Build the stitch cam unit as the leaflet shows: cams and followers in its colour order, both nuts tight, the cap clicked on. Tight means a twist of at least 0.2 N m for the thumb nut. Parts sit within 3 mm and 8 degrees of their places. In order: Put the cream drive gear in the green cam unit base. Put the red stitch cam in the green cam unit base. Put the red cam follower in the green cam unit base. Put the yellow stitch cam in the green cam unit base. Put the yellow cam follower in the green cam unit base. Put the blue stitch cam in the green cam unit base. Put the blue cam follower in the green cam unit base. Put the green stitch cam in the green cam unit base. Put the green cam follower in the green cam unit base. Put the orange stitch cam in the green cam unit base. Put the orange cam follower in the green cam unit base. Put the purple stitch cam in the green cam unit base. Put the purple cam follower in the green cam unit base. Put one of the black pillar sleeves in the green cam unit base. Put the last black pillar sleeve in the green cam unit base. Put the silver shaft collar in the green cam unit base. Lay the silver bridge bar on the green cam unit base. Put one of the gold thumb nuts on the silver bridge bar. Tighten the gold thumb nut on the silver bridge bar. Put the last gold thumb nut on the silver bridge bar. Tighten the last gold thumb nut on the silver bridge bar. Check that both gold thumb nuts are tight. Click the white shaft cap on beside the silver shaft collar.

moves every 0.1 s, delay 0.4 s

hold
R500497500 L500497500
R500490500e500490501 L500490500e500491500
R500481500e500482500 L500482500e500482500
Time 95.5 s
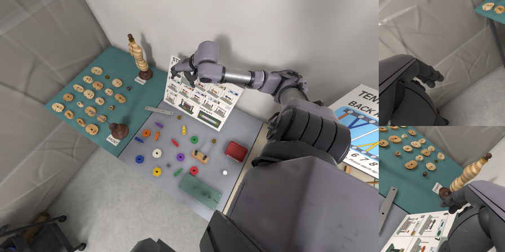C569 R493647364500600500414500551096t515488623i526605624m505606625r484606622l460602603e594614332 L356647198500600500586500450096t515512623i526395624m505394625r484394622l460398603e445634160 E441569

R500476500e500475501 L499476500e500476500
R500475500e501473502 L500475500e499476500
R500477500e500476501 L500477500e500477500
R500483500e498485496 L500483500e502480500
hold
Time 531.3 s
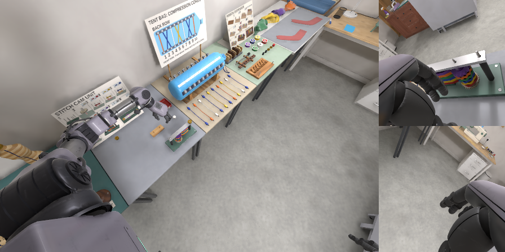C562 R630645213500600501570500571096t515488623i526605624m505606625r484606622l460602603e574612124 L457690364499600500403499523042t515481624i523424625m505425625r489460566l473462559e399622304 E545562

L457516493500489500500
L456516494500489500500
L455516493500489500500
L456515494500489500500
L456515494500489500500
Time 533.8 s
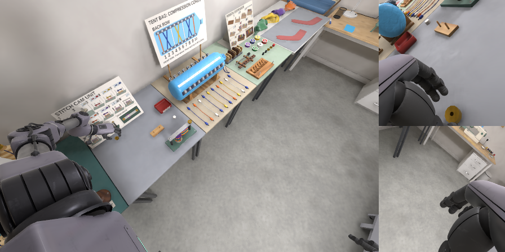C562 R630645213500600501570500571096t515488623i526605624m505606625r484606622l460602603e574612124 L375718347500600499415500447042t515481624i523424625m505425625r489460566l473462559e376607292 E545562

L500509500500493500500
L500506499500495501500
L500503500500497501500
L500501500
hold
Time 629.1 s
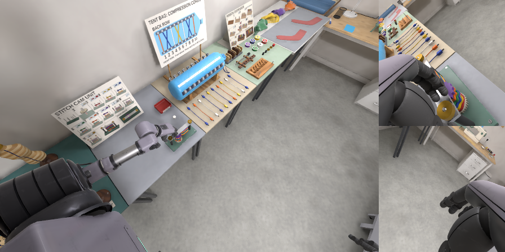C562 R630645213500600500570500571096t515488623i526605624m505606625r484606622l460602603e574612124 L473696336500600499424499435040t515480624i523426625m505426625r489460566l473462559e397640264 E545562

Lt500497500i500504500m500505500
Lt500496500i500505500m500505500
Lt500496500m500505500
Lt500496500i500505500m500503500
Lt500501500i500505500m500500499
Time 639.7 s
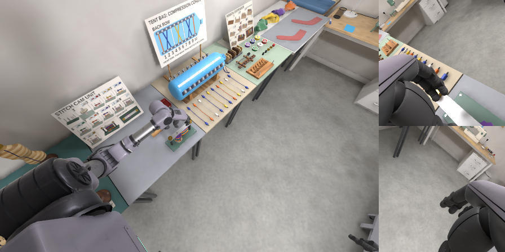C562 R630646213500600501570500571096t515488623i526605624m505606625r484606622l460602603e574612124 L491688355500600499410500456042t515482624i523425625m505425626r489460566l473462560e417644284 E545562

L511501510500480500500
L512502510501480501500
L514502509501480501500m500501500
L513504508500481500500t500499500
L511506508500482500500
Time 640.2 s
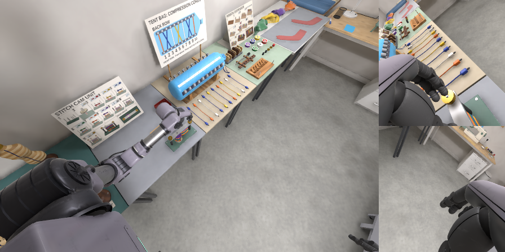C562 R630646213500600500570500571096t515488623i526605624m505606625r484606622l460602603e574612124 L496688360500600498431499427042t515482624i523425625m505425626r489460566l473462560e430648279 E545562

L508509506501487500500
L505510503501494501500
L501512501
L501512501
L501510500
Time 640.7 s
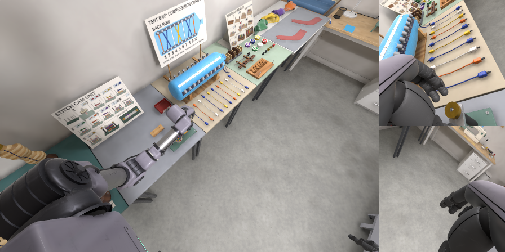C562 R630645213500600500570500571096t515488623i526605624m505606625r484606622l460602603e574612124 L502691364501600499457499409041t515481624i523425625m505426626r489460566l473462560e444650276 E545562

L500506500
L500504500
hold
hold
hold
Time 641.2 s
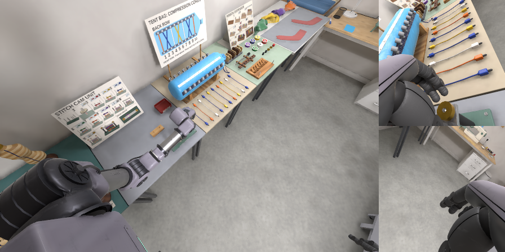C562 R630646213500600501570500571096t515488623i526605624m505606625r484606622l460602603e574612124 L502695364500600499459499409041t515481624i523425625m505426626r489460566l473462560e446650276 E545562

Lt500497500i500503500m500504500
L499499500t500495500i500505500m500505500
Lm500506500
Lt500495500i500505500m500506500
Lt500496500i500505500m500506500
Lt500496500i500505500m500506500
Lt500495500i500505500m500506500
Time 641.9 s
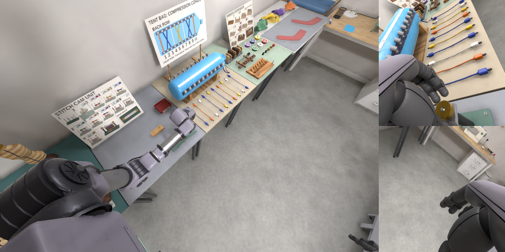C562 R630646213500600501570500571096t515488623i526605624m505606625r484606622l460602603e574612124 L502696364500600499458499409036t515479624i523428625m505429626r489460566l473462560e446650276 E545562

Lt500495500i500505500m500501499
Lt499500500i500505500
Lt500493498i500503499m500506498l500500499
Lt502482494i499508497m500512496r500500498l500500497
Lt503477492i499510496m500513495r500500497
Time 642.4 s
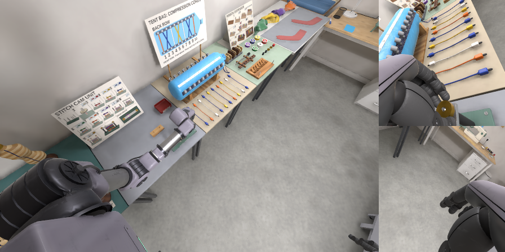C562 R630646213500600501570500571096t515488623i526605624m505606625r484606622l460602603e574612124 L502696365500600499458499409022t515473625i522435625m505436626r489460566l473462560e446650276 E545562

Li499511496l500500497
Lm500513495r500500497l500500498
Lr500500497l500500498
Ll500500498
Lm500512495r500500497l500499498
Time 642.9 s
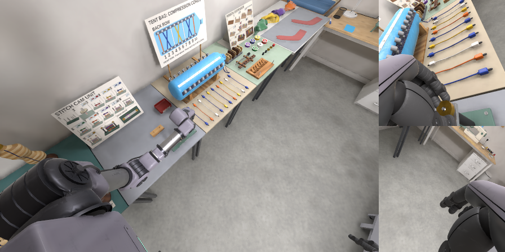C562 R630646213500600501570500571096t515488623i526605624m505606625r484606622l460602603e574612124 L502696365500600499458499409018t515470624i522437625m505438626r489460563l473462557e446650276 E545562

hold
Lr500499497l500499498
hold
hold
Lr500499499l500499499
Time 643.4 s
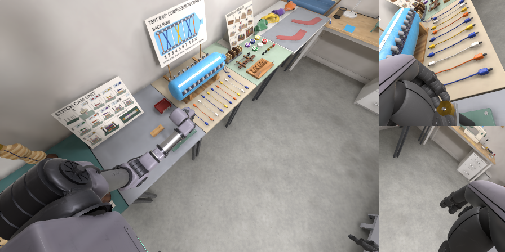C562 R630646213500600501570500571096t515488623i526605624m505606625r484606622l460602603e574612124 L502696365500600499458499409018t515470624i522437625m505438626r489460559l473461553e446650276 E545562

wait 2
L501500500500507500500
L501500500500513500500
L500500499500517499500
L500500499499517499500
L501500499499517500500t501477492i499512496m500512495r500499499
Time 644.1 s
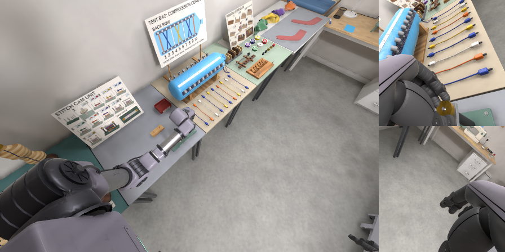C562 R630646213500600501570500571096t515488623i526605624m505606625r484606622l460602603e574612124 L502696365500600499458499409018t515470624i522437625m505438626r488458556l472460551e446650276 E545562

L501500499500516500500t500475491i499514495m500514494
L501500499500511499500t499472489i499515494m500514493
Lt498471488i499516494m500515493
L502500498t497471488
Lm500514494
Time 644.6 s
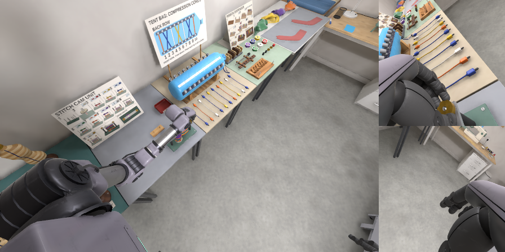C562 R630646213500600501570500571096t515488623i526605624m505606625r484606622l460602603e574612124 L502696365499600500432499427017t519470624i522437625m505439625r488457555l472460551e440648281 E545562

L502500498500502500500
L502500498500507500500t496471488
L503500497499513500500
L503500497499517500500
L502499498499518500500t495472488i499514495m500516492
L501499499500518500500
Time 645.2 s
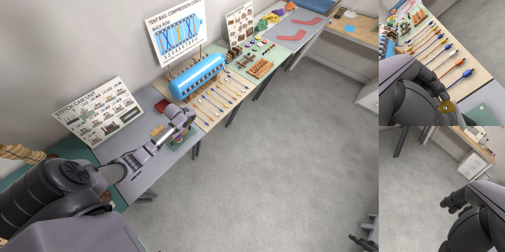C562 R630646213500600501570500571096t515488623i526605624m505606625r484606622l460602603e574612124 L502696365500600500429500430016t520469624i522437625m505439625r488457555l472460551e439648281 E545562

L501499498500517500500
L501499499500512500500i499511496
L500499500i499509497m500518491
hold
hold
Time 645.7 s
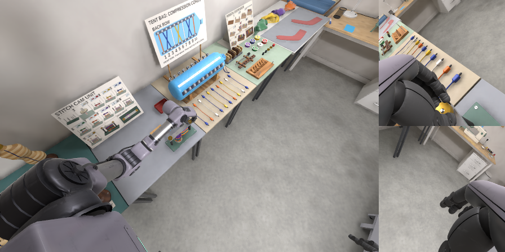C562 R630646213500600501570500571096t515488623i526605624m505606625r484606622l460602603e574612124 L503696364499600500411499453015t518469624i522440624m505438626r488457555l472460551e437646287 E545562

Lt497479492i500506498m500515493
Lt498493498i500502499m500505498
Lt500501500i500499500m500499500
hold
Li500499500
Lt499500500m500499500
Lt499502500i500497500m500497500
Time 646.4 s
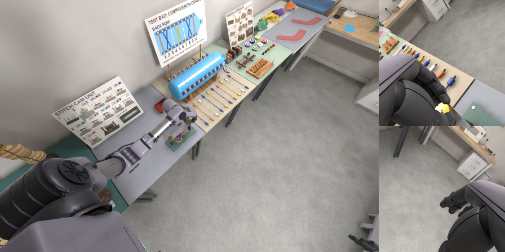C562 R630645213500600501570500571096t515488623i526605624m505606625r484606622l460602603e574612124 L503696364499600500408499460015t518469624i522441624m505437626r488457555l472460551e436645288 E545562

Lt498507500i501491501m500492499r500501503l500501502
Lt497512500i501485501m500491499r500503506l500501504
Lt498511500i501487501m500492499r500502507l500501504
Lt499506500i501493500r500502506l500501505
Lt499501500i500498500r500500505l500501504
Lr500500503
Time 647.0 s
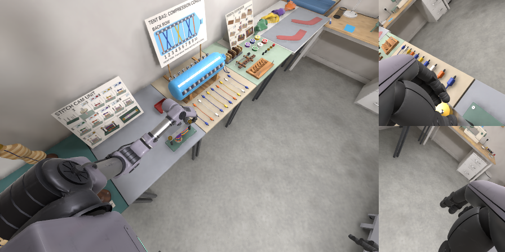C562 R630646213500600501570500571096t515488623i526605624m505606625r484606622l460602603e574612124 L503696364499600500408499460024t518473624i522436624m505432626r488457556l472460552e436645288 E545562

hold
Ll500500501
hold
hold
L500497500
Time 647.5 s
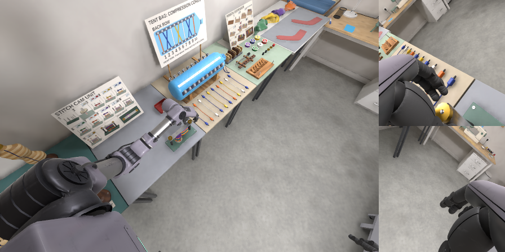C562 R630646213500600501570500571096t515488623i526605624m505606625r484606622l460602603e574612124 L503696364499600500408499460044t515482624i523424625m505424625r489460566l473462559e436645288 E545562

L500493500
L500488500500501500500
L499486498500502500500
L495486494500505500500
L488489489499508500500
L480493483499513500500
L475496478500517500500
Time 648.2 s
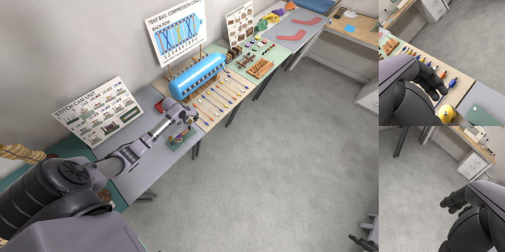C562 R630646213500600501570500571096t515488623i526605624m505606625r484606622l460602603e574612124 L503692364499600500408499461044t515482624i523424625m505424625r489460566l473462559e436645289 E545562

L472499474500518500500m500501500
L472500474499518500500
L471500474499519500500
L471501474499519500500t500499500i500501500
L472501474499519499500
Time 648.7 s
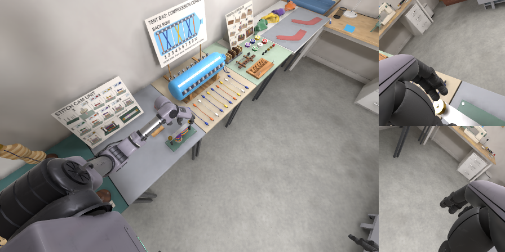C562 R630646213500600501570500571096t515488623i526605624m505606625r484606622l460602603e574612124 L495688356499600500402499480044t515482624i523424625m505424625r489460566l473462559e424643289 E545562

L472502474499518499500m500501500
L474505477499516500500t500497500m500502499
L479509481499513500500t500493499i500503500m500504499r500500498l500500498
L487510488499508500500t500499500i500500501m500501500r500500501l500501500
L494511494t500502500m500499500
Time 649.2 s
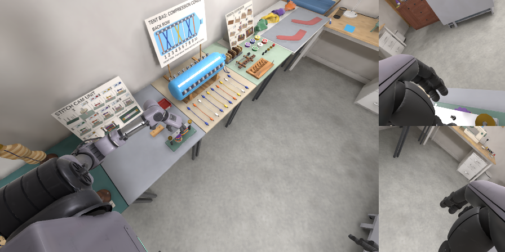C562 R630645213500600501570500571096t515488623i526605624m505606625r484606622l460602603e574612124 L480688342499600500401499513042t515482624i523425625m505425625r489460566l473462559e403635289 E545562

L499511498i500499500m500498501l500500501
L499511499
L499509500
L500507500
hold
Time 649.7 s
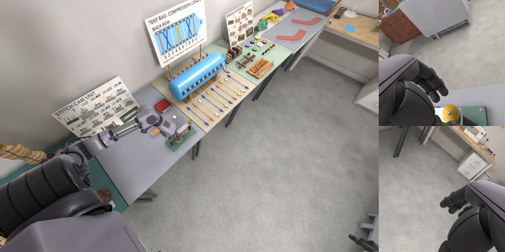C562 R630646213500600501570500571096t515488623i526605624m505606625r484606622l460602603e574612124 L473693335499600499404499528040t515480624i523425626m505426625r489460566l473463559e395630288 E545562

L499501501
hold
hold
Lt500499501i500502500m500502500
Lt500495501i500505500m500506500
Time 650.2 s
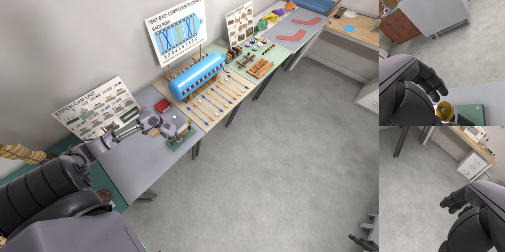C562 R630646213500600501570500571096t515488623i526605624m505606625r484606622l460602603e574612124 L473696335499600499404499528040t515481624i523425625m505425626r489460566l473462559e397632287 E545562

Lt500495500
Lt500494500i500505500m500506500
Lt500495500i500505500m500506500
L500500500t500496500i500505500m500501500
Lt500495500i500505500
Lt500494500i500505500m500500499
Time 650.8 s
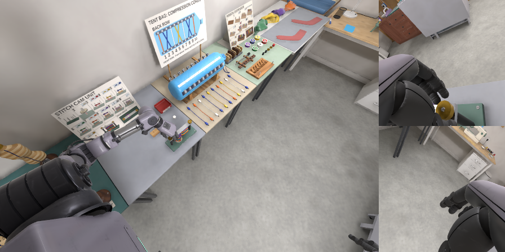C562 R630646213500600501570500571096t515488623i526605624m505606625r484606622l460602603e574612124 L473696335499600499404499528031t515477625i523430625m505431626r489460566l473462559e396632287 E545562

Lt500494499i500505500m500501499
Lt500498499i500501499m500502499
Lt501487496i500506498m500506498r500500498l500500499
Lt503476492i499511496m500511496r500500497l500500497
Lt504468487i499516494m500514494
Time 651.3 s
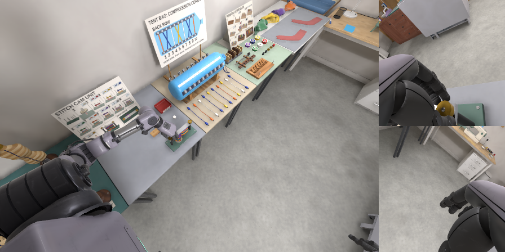C562 R630646213500600501570500571096t515488623i526605624m505606625r484606622l460602603e574612124 L472696335499600499404499528023t515472625i522437626m505432626r489460566l473462559e396632287 E545562

Lm500512495r500500497l500500498
Lr500500497l500500498
Ll500500498
Li499515495m500512495r500500497l500500498
Ll500499498
hold
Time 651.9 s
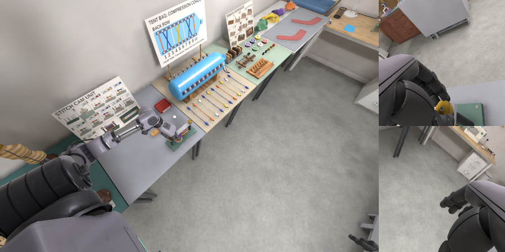C562 R630646213500600501570500571096t515488623i526605624m505606625r484606622l460602603e574612124 L472696335499600499404499528017t515469624i522438625m505436624r489460562l473462556e396632287 E545562

Lr500499497l500499498
hold
hold
L502499500500507500500r500499499l500499499
L501499500500514500500
L502499500500517499500
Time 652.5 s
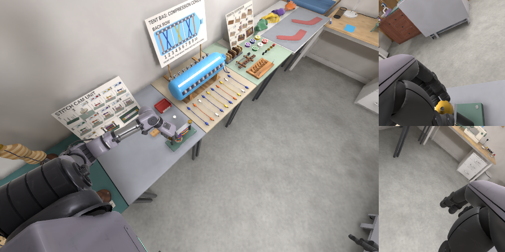C562 R630646213500600501570500571096t515488623i526605624m505606625r484606622l460602603e574612124 L472696335499600499404499528017t515469624i522438625m505436624r488459558l473461553e396632287 E545562

L501499500500517499500
L501499500500518500500
L502500499500517500500
L502499499500511500500t499471488i499516494r500499500l500499499
L501499499500505500500
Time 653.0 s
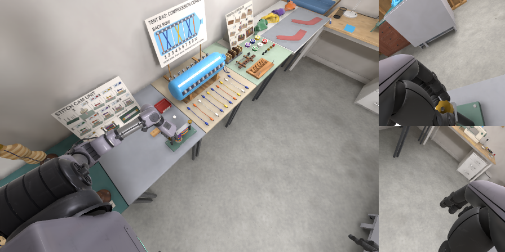C562 R630646213500600501570500571096t515488623i526605624m505606625r484606622l460602603e574612124 L472696335499600500412500547016t517469624i522438625m505437624r488458556l472460551e401633290 E545562

hold
Lt496471488m500509496
L501500499500502500500
L501500499500507500500
L501499500500514500500
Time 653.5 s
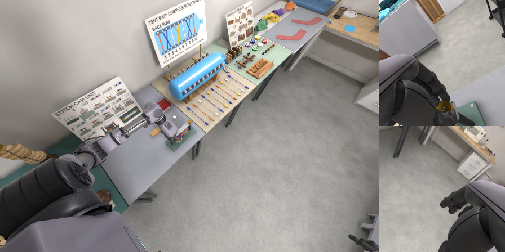C562 R630646213500600501570500571096t515488623i526605624m505606625r484606622l460602603e574612124 L472696335499600500420499560016t519468624i522438625m505438624r488457556l472459551e405635291 E545562

L501499500500518500500
L501499500500518500500t495471488
L501499500500518500500
L502499501500517500500t493472488
L503499501500512500500
Lt493474489i499511496m500513495
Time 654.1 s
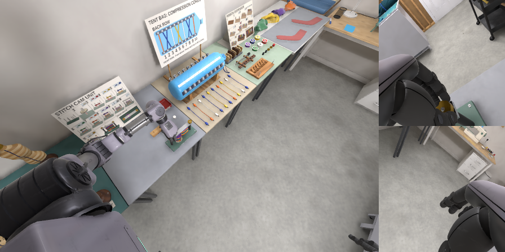C562 R630646213500600500570500571096t515488623i526605624m505606625r484606622l460602603e574612124 L472696335499600500430499572015t520468624i522438625m505438624r488457556l472459551e410637292 E545562

L505499502
hold
Lt494481492i500507497m500510496
Lt498493498i500502499m500504499
Lt500501500i500499500m500499500
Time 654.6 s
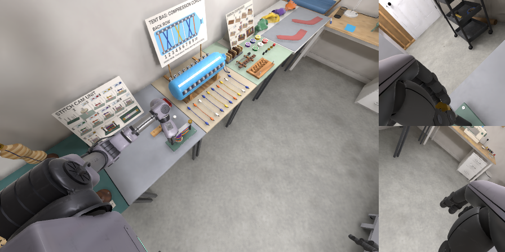C562 R630646213500600500570500571096t515488623i526605624m505606625r484606622l460602603e574612124 L471696335498600500447499585012t518466624i521442624m505436624r488457556l472459551e417639293 E545562

hold
Lt498500500m500499500
Lt498500500i500499500m500499500
Lt497502500i500497500m500497500
Lt496508499i501492500m500493500r500501503l500501502
Lt494514500i501486501m500490501r500501505l500501504
Lt493515500i501486501m500490501r500501505l500501504
Lt497508500i501492500m500495500r500501505l500501505
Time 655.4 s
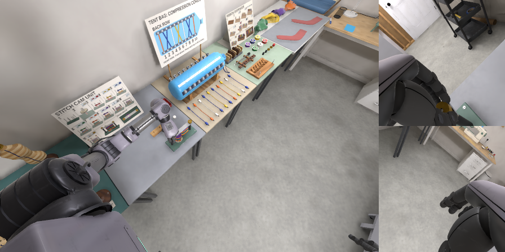C562 R630646213500600500570500571096t515488623i526605624m505606625r484606622l460602603e574612124 L472696335498600500448499585017t521469624i522439624m505434625r488457556l472459551e417639293 E545562

L500500500t500502500i500498500m500499500r500501504l500501504
Lt501498500m500501500r500502504l500501504
Lm500502500l500501502
Lm500501500
Ll500501501
